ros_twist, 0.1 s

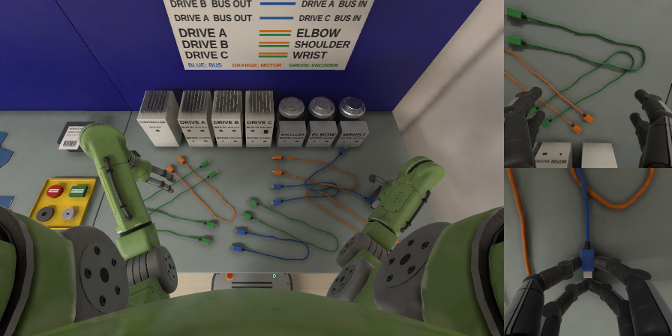R 370 -471 855, 0 0 -100, 83 -55 0, 11, tips 18 -13 146, 18 13 146, -18 5 146, -18 -4 146. L 383 332 994, 2 0 -100, 0 100 0, 124, tips 18 71 147, 18 -70 147, -18 -70 147, -18 70 147. Base. Head 0 62. Camera 97 0 1649, 47 0 -88, 0 -100 0

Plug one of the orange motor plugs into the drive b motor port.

right_twist: {linear: {x: 0.000, y: 0.000, z: 0.000}, angular: {x: 0.00, y: 0.00, z: 0.00}}
right_gripper: {position: 0.012}
right_thumb: {thumb_x: 0.000, thumb_y: 0.000, thumb_z: 0.000}
right_index: {index_x: 0.000, index_y: 0.000, index_z: 0.000}
right_middle: {middle_x: 0.000, middle_y: 0.000, middle_z: 0.000}
right_ring: {ring_x: 0.000, ring_y: 0.000, ring_z: 0.000}
left_twist: {linear: {x: 0.000, y: 0.000, z: 0.000}, angular: {x: 0.00, y: 0.00, z: 0.00}}
left_gripper: {position: 0.105}
left_thumb: {thumb_x: 0.000, thumb_y: -0.019, thumb_z: 0.002}
left_index: {index_x: 0.000, index_y: 0.024, index_z: 0.002}
left_middle: {middle_x: 0.000, middle_y: 0.024, middle_z: 0.002}
left_ring: {ring_x: 0.000, ring_y: -0.024, ring_z: 0.002}
cmd_vel: {linear: {x: 0.000, y: 0.000}, angular: {z: 0.00}}
head: {pan: 0.00, tilt: 0.00}
